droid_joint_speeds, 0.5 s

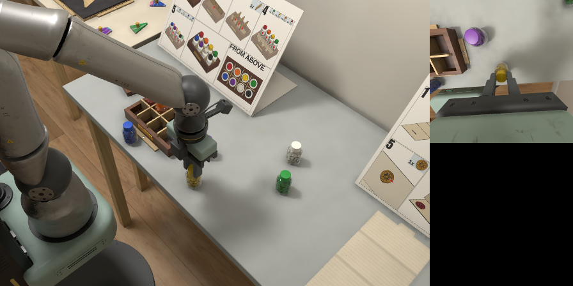R joints 33 -4 -3 131 0 54 -36, 299 -190 861, 0 0 -100, 0 -100 0, 23. Torso joints 335. Base. Camera -57 -635 1624, 44 47 -76, 73 -68 1

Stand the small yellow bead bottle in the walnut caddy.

[0.00, -0.18, 0.30, -0.19, 0.04, 0.37, 0.27, 1.00, -0.001, 0.000, 0.000, 0.000]
